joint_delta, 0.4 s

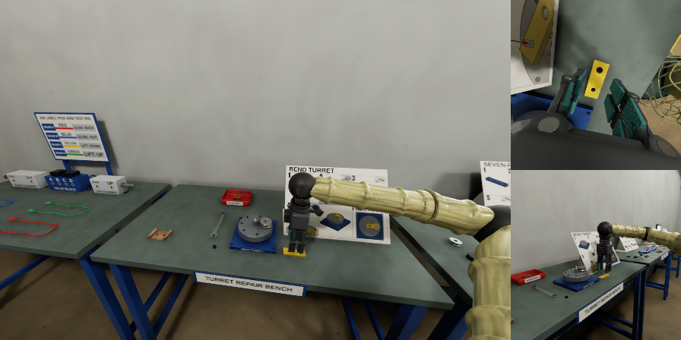R joints 107 72 83 130 -80 -94 -6, 547 -321 57, 1 0 -100, -90 44 -1, 44. Torso joints 506. Base. Camera 139 -30 533, 88 -29 -37, -32 -95 0

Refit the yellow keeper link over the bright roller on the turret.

R494501492503490510501500 B500500500
